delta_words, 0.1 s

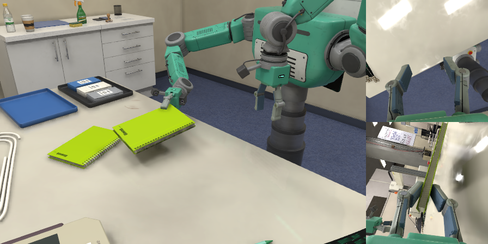R -67 444 1000, -27 0 -96, 0 100 0, 15. L 225 350 776, 0 100 0, -40 0 92, 59. Base. Camera 546, 0 44 90, 100 1 0

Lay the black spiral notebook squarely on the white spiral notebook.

R left 52 up 1 away 6 cw 1 close 15 L right 0 B500500500
